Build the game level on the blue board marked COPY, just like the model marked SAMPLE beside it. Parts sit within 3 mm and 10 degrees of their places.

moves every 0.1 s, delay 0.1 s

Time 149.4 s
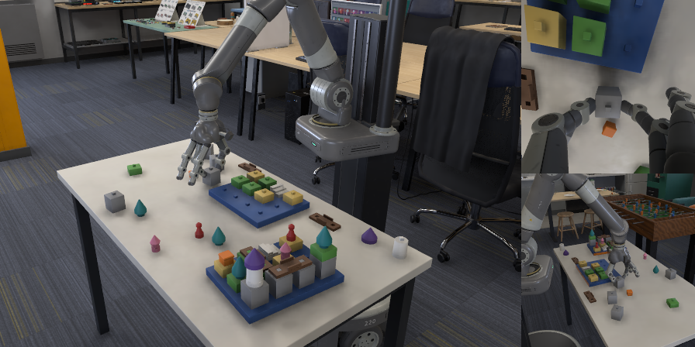C525 R458652602501600499430500429038t500468676i530603673m500530677r470603673e523514631

R504479493501501500500
R508480487501503500500i500497501r500496501
R512483480500506500500i500497501r500497501
R515489475500507500500
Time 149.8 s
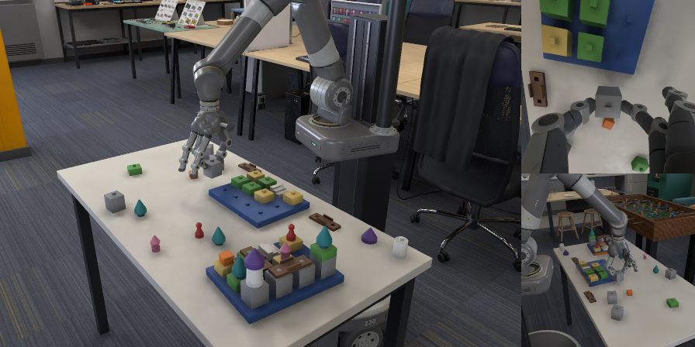C525 R460644598500600500428500430038t500468676i530598675m500530677r470597675e529512632

R515494472500507500500i500498501
R515499473500506499500
R514503476500504499500
R511506480
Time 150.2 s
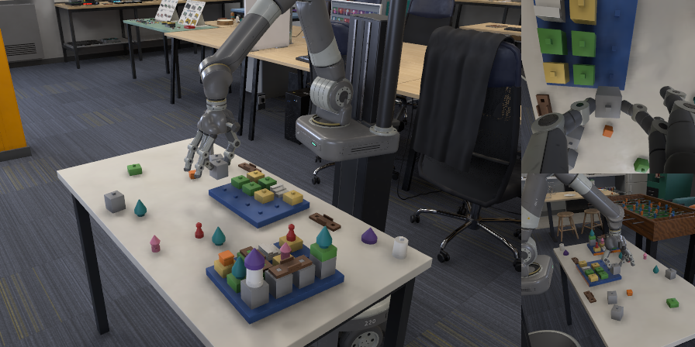C525 R467641587500600500422500438038t500468676i530595676m500530677r470595676e532511630

R508508486
R505510491
R503510495
R501507498
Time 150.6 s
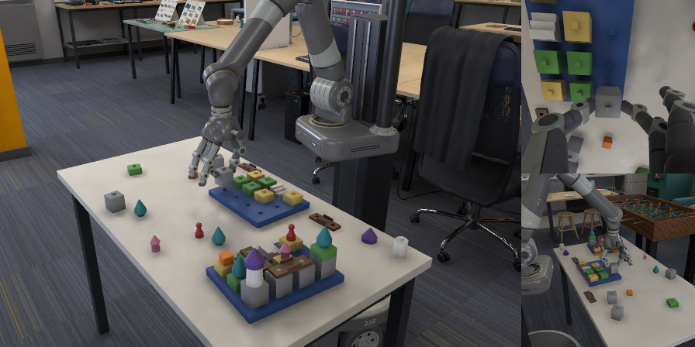C525 R471644580501600500421501439038t500468676i530595676m500530677r470595676e531512626

hold
hold
hold
hold
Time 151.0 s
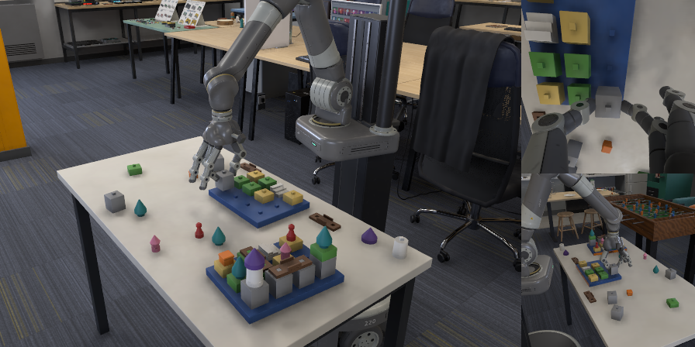C525 R471646580501600500421501439038t500468676i530595676m500530677r470595676e530513625

hold
R499500501
R499501502
hold
R499501501
R499501500
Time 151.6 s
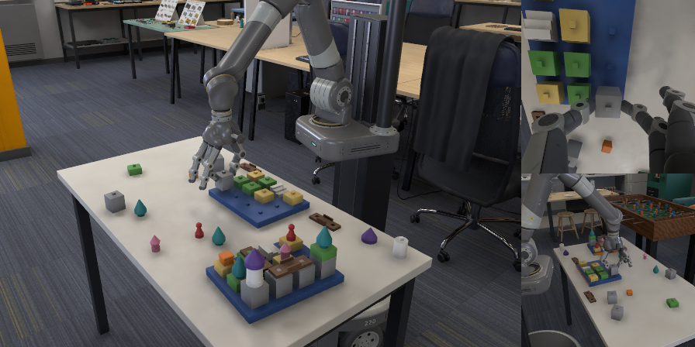C525 R471646580501600500421501439038t500468676i530595676m500530677r470595676e530513625

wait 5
R501500500
hold
R500501500
R500502500
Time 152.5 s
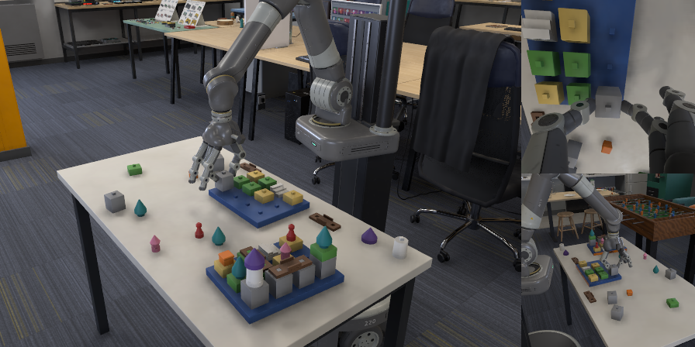C525 R471647580501600500421501439038t500468676i530595676m500530677r470595676e530513625

R500502500
R500502500
R500503500
R500503500
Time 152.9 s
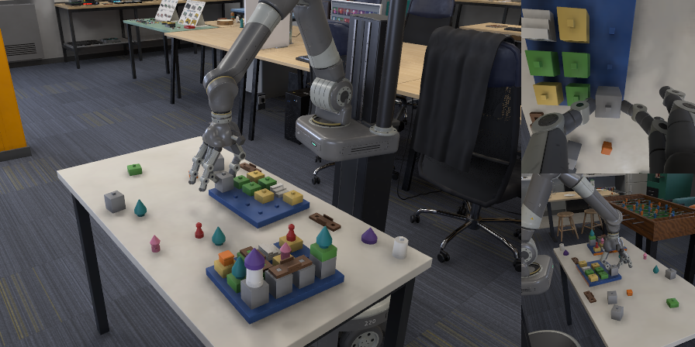C525 R471648580501600500421501439038t500468676i530595676m500530677r470595676e529513625

R500502500
R500502500
R500502500
R500502500
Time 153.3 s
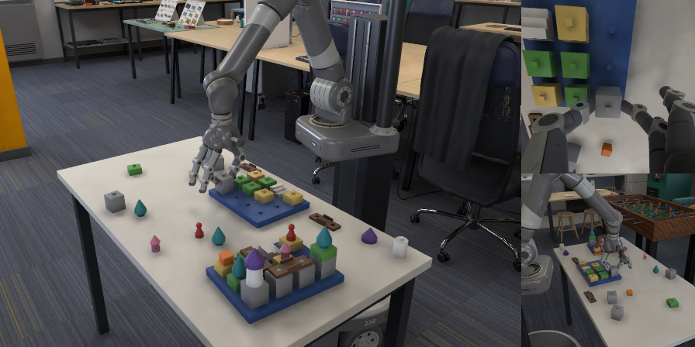C525 R471649580501600500421501439038t500468676i530595676m500530677r470595676e529514624

R500502500
hold
R500500500
hold
R500500500
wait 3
Rt500508498m500488497
Rt500501500m500498500
Rt500499500m500501500
Rt500498500m500502500
Rt500497500m500503500
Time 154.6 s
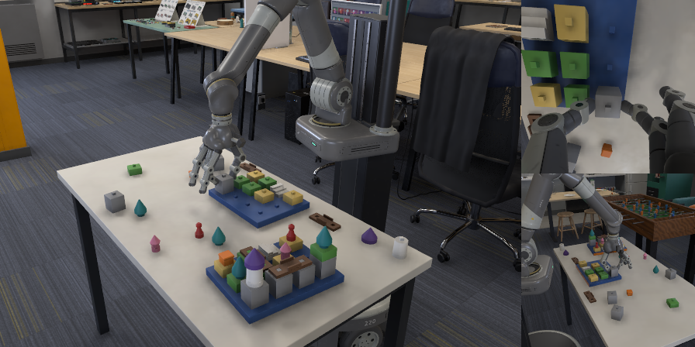C525 R471649580501600500421501439041t500466676i530595676m500531678r470595676e528514624

Rt500494500i500505497m500506500r500505498
Rt500493500i500517491m500507500r500517491
Ri500517490r500520488
Ri500516490r500518488
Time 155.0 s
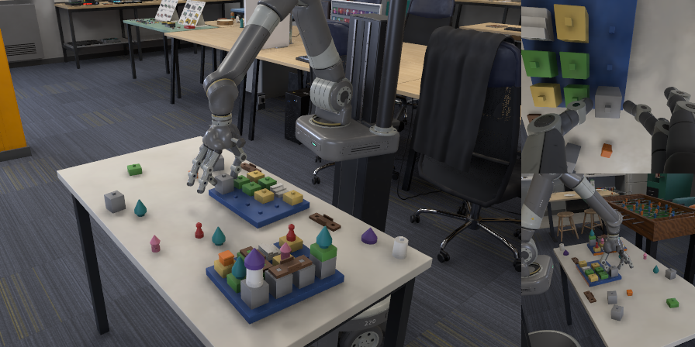C525 R471650580501600500421501439053t500461676i530606671m500538678r470606671e528514624

Ri500514490r500513490
Ri500511491r500509493
Ri500507494
Rr500503498
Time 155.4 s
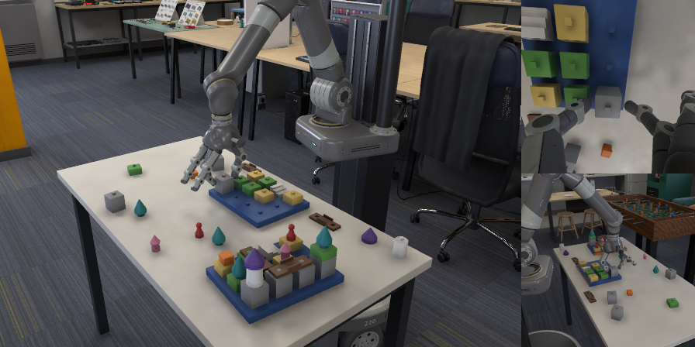C525 R471650580501600500421501439057t500459676i530622660m500539678r470622659e528514624

hold
Ri500501499
R500498500
R500494500
R500489501
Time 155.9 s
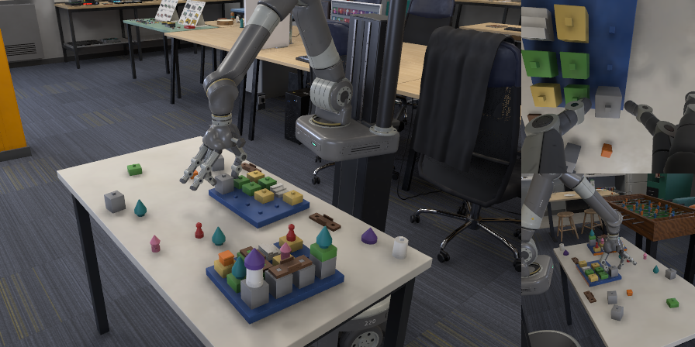C525 R471649580501600500421501439057t500459676i530624657m500539678r470624657e529514624

R500484501
R500481504500501500500
R498479509
R497481517500501500500
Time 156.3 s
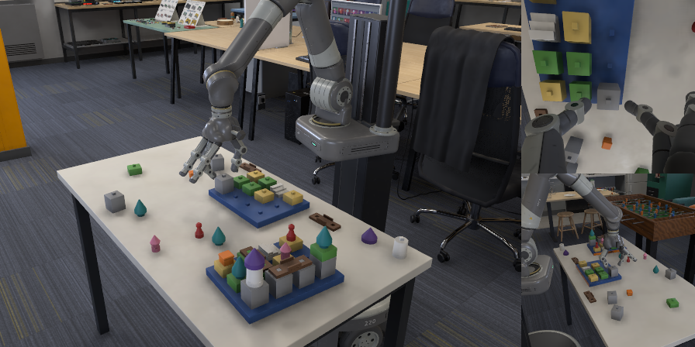C525 R471643581500600500421500439057t500459676i530625657m500539678r470624657e532512627

R494487526500503500500
R493493534500506500500
R492498540500508499500
R491499543500508499500
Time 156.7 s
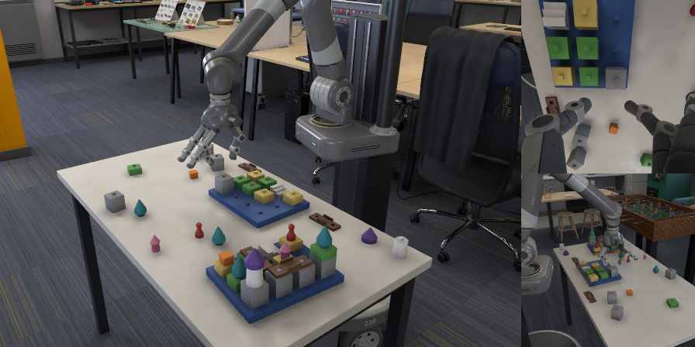C525 R468637592500600499418500443057t500459676i530625657m500539678r470624657e537509633

R491499545501508500500
R492499545501509500500
R494499544501509500500
R493500541500508500500
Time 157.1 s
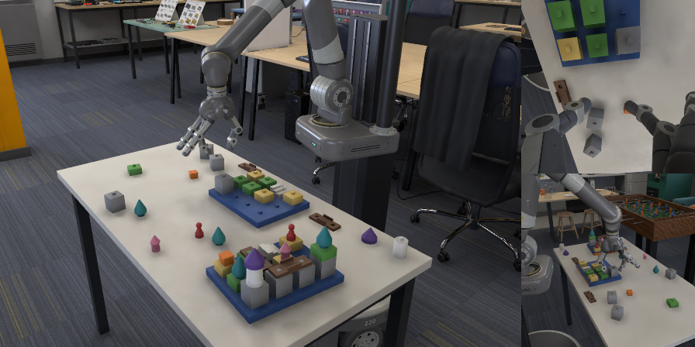C525 R465636611500600499411500455057t500459676i530625657m500539678r470624657e539508639

R493500538500507500500
R494502534501506500500
R495506528501505500500
R496511521501503500500
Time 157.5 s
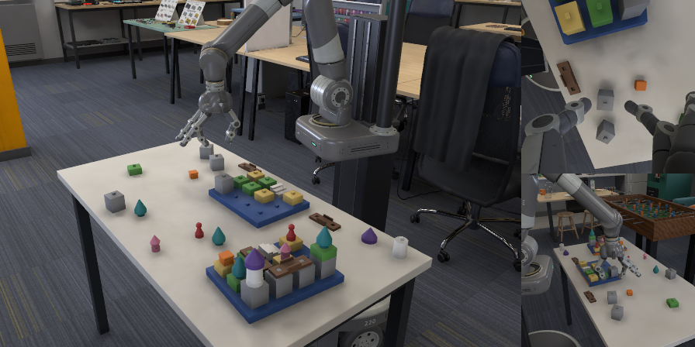C525 R462636628500600499406500465057t500459676i530625657m500539678r470624657e539507642

R497514514
R498514508
R499513503
R499509500
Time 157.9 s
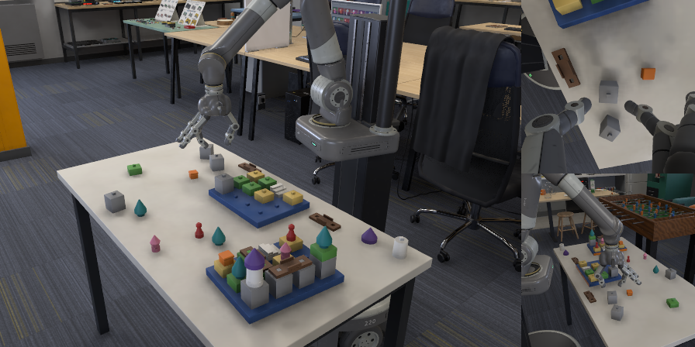C525 R461642635501600500405501467057t500459676i530625657m500539678r470624657e535508642

R500504500
hold
hold
hold
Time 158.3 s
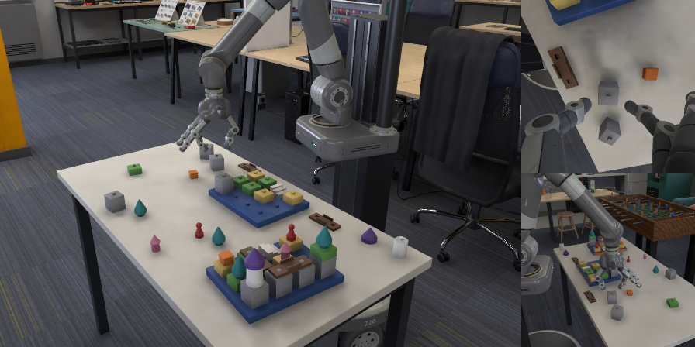C525 R460644635500600500406500467057t500459676i530625657m500539678r470624657e533509642

hold
R500504500
R500507500
R500510500
R500513500
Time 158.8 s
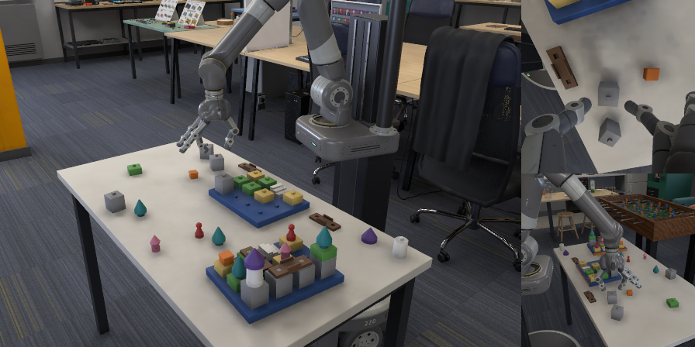C525 R460646635500600500406500467057t500459676i530625657m500539678r470624657e532509641

R500515500
R499514500
R499511500
R500509500
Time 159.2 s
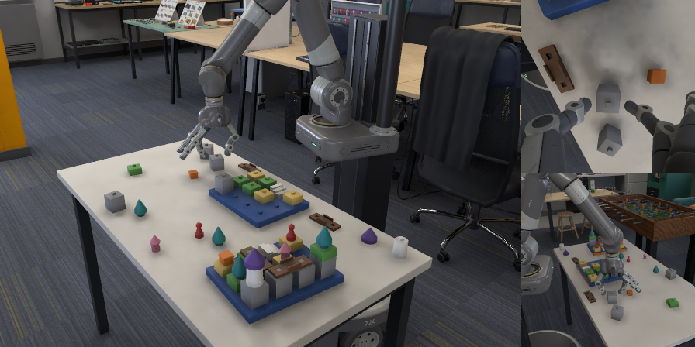C525 R460652635501600500406501467057t500459676i530625657m500539678r470624657e528511640

R500505500
R500503500
hold
hold
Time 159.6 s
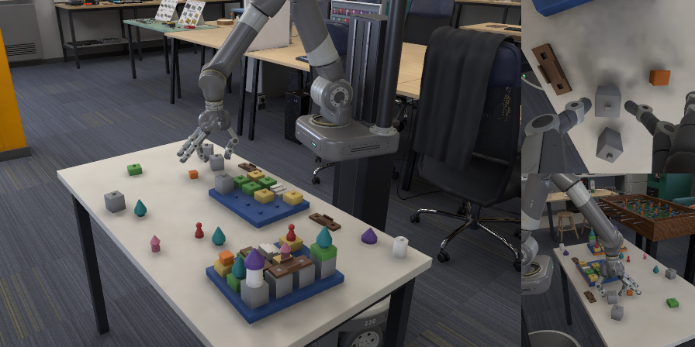C525 R460655635500600500406500467057t500459676i530625657m500539678r470624657e526512640

hold
Rt500505500m500496500
hold
Rt500505500m500495500
Rt500505500m500496500
Rt500505500m500496500
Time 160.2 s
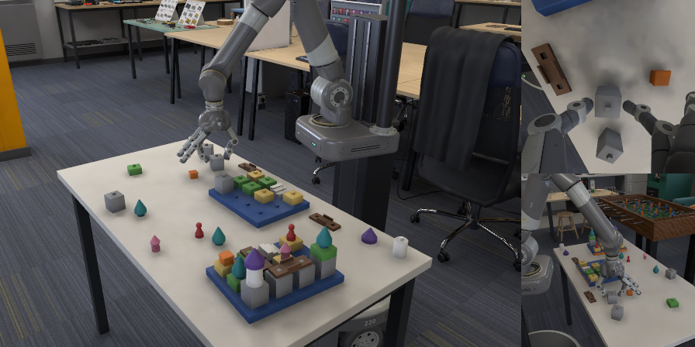C525 R460655635500600500406500467049t500463676i530625657m500535678r470624657e525512640

Rt500505500m500496500
Rt500505500m500496500
Rt500501500m500499500
Rt500505498i500497502m500492498r500499501
Rt500510497i500493506m500484496r500495504
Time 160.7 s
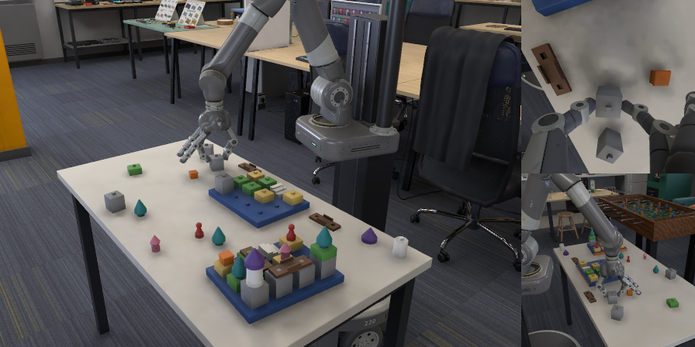C525 R460655635500600500406500467041t500467676i530625657m500532678r470624657e526512640

Rt500513496i500493506m500479494r500491507
Ri500492506r500492506
Rt500514496i500492506m500479494r500492506
Ri500492505m500480494r500492505
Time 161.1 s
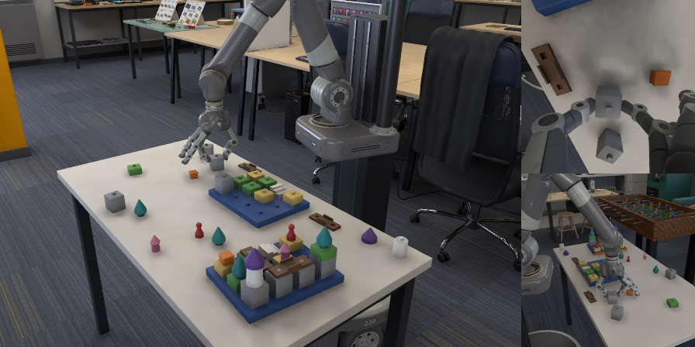C525 R460655635500600500406500467038t500468675i530617663m500530678r470616664e525512640

Ri500492505r500492505
Ri500492505r500492505
Ri500492505r500492505
R500497500i500492505r500492505
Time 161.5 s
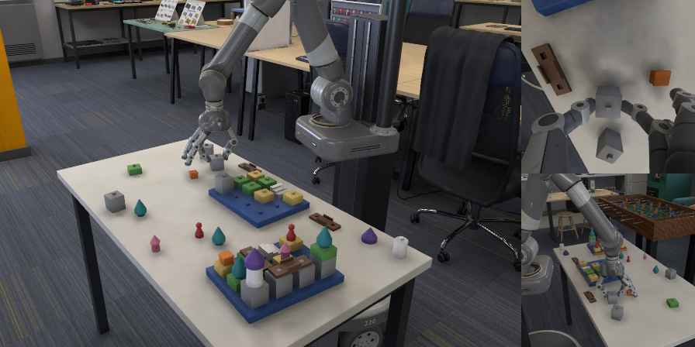C525 R460655635500600500406500467038t500468675i530607670m500530678r470607670e525512640

R500493500i500491504r500492504
R500488500
R500483500i500495502
R500478500r500497501
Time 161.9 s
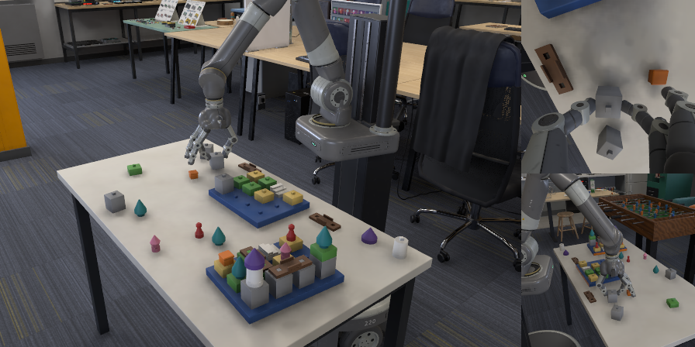C525 R460652635500600500406500467038t500469675i530596675m500530678r470597675e528511640

R500475500
R500472500
R500467499500498500500
R502466491500497500500
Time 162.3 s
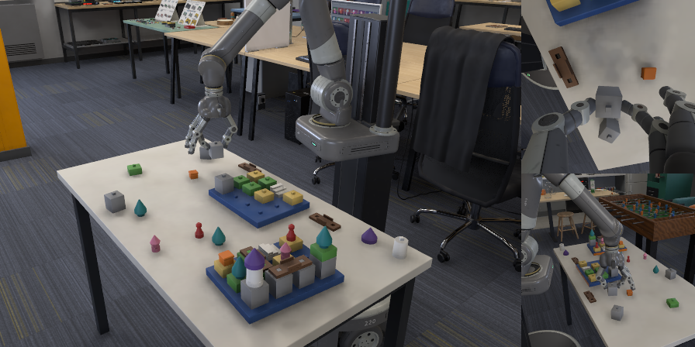C525 R460641635500600500406500467038t500469675i530594676m500530678r470595676e535508642

R506470480500496499500
R510480468500494499500
R511490461500494499500
R512497458500494500500
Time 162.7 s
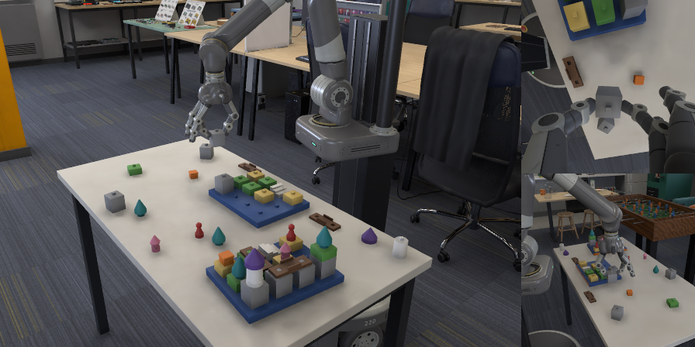C525 R463629627500600500408500461038t500469675i530594676m500530678r470594676e544506644

R513500457500494500500
R514501458500494499500
R512500458500495499500
R511500458499495500500
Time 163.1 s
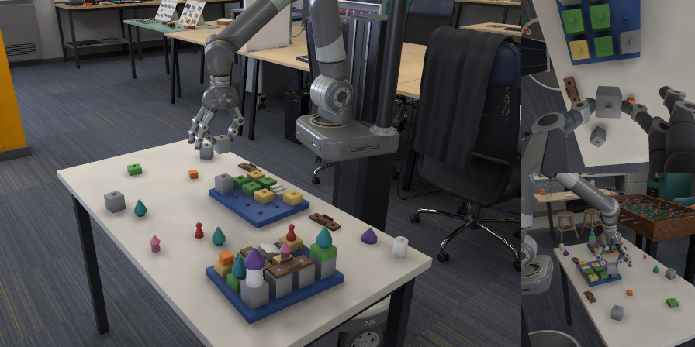C525 R468628608500600500412501453038t500469675i530594676m500530678r470594676e545506641

R513500457499494500500
R514500457499494500500
R514500458500494500500
R513500460500495500500
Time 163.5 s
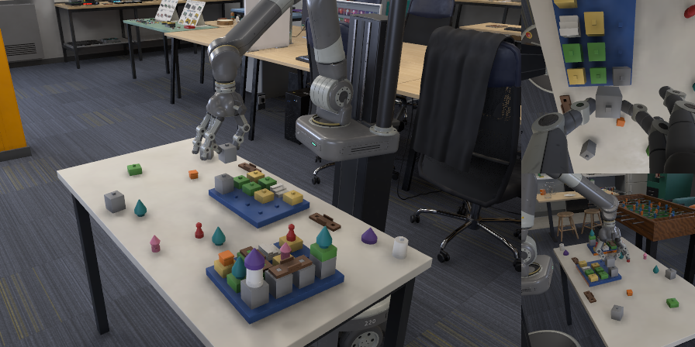C525 R474628589501600500416501445038t500469675i530594676m500530678r470594676e543507637

R512502460499496500500
R509509465499497500500
R507520476
R504526486
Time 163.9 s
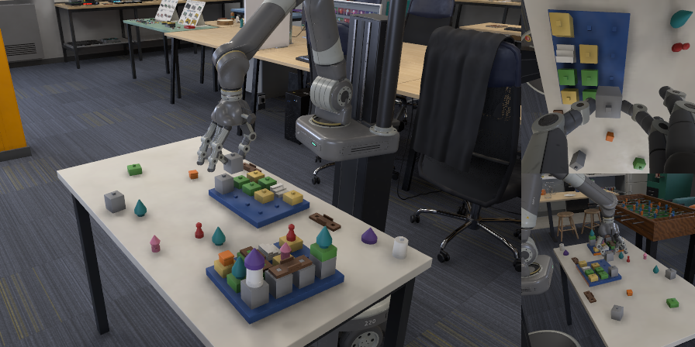C525 R479630572500600501420501440038t500469675i530594676m500530678r470594676e539509630

R501525494
R500522498
R500519500
R500515500
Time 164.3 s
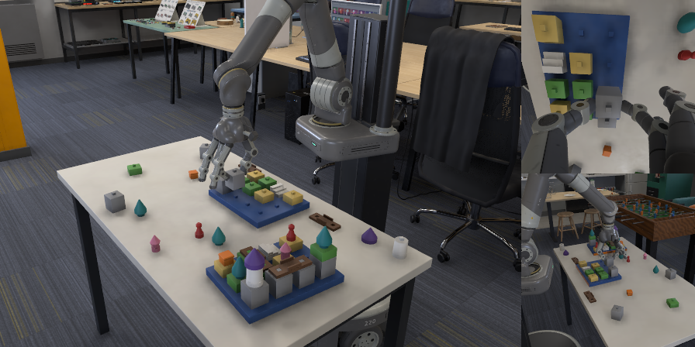C525 R480641568501600501420501440038t500469675i530594676m500530678r470594676e534512624

R500511500
R500507500
hold
hold
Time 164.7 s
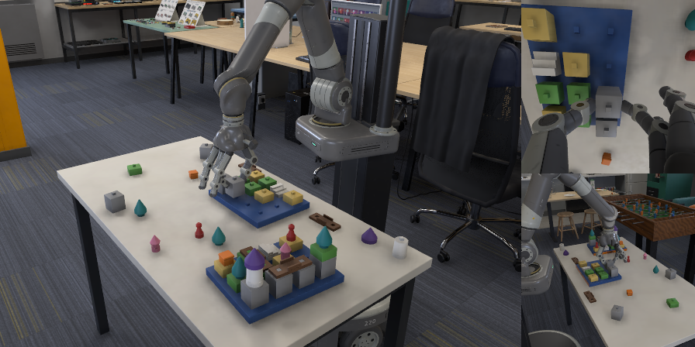C525 R480646568501600500420501440038t500469675i530594676m500530678r470594676e531513622

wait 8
R500500500
R500502500
R500504500
R501504500
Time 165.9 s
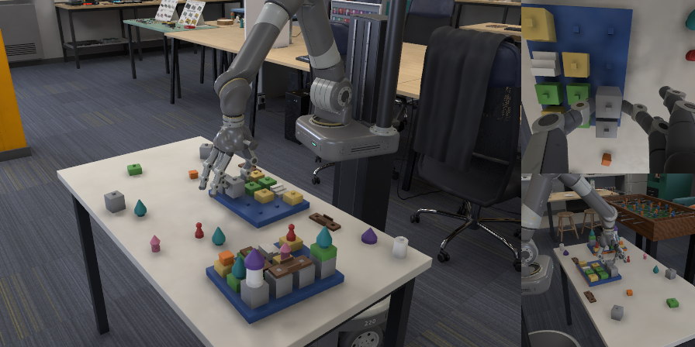C525 R480647568500600500420500440038t500469675i530594676m500530678r470594676e531513622

R501503500
R501503501
R500503500
R500503500
